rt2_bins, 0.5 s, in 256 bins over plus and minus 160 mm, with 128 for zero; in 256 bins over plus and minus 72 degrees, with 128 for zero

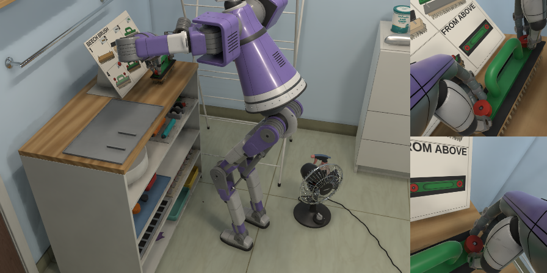R 538 -122 68, 10 14 -99, 83 -56 0, 21, tips 14 28 124, 24 66 126, 6 62 124, -10 42 58. L 495 36 68, -5 -16 -99, -95 32 0, 22, tips 15 -27 125, 24 -65 125, 6 -64 125, -11 -43 56. Base. Camera -819 1501 1081, 47 -66 -59, -83 -56 -3

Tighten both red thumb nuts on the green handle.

0 127 128 127 128 129 200 160 129 123 129 127 133 128 129 137 129 128 127 132 125 127 128 128 128 201 158 128 133 128 128 122 128 128 120 128 128 129 132 128 128 128
